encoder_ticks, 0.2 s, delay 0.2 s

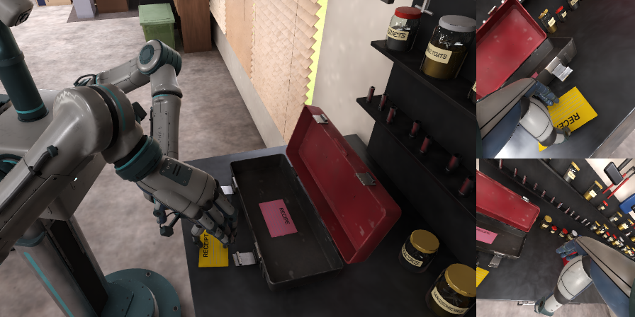R joints 126 63 95 94 51 116 172, 526 -287 357, 0 0 -100, 100 0 0, 93, tips 15 -10 122, 21 103 119, 4 105 123, -13 105 119, -28 101 98. L joints 124 -1 55 101 -78 -74 135, 496 -93 19, 0 0 -100, -98 -18 0, 53, tips 16 -12 123, 21 -78 123, 4 -83 123, -12 -74 120, -28 -76 107. Torso joints 754. Camera 641 -612 777, -11 75 -65, 99 14 -1
3485,2759,3134,3116,2629,3373,4010,93,15,-10,122,21,103,119,4,105,123,-13,105,119,-28,101,98,3456,2037,2677,3201,1157,1207,3580,53,16,-12,123,21,-78,123,4,-83,123,-12,-74,120,-28,-76,107,754

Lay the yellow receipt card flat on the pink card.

3484,2760,3134,3116,2629,3372,4010,93,15,-10,122,21,103,119,4,105,123,-13,105,119,-28,101,98,3521,2044,2726,3183,1277,1136,3570,37,16,-17,121,21,-76,123,4,-79,123,-12,-74,120,-28,-76,107,755
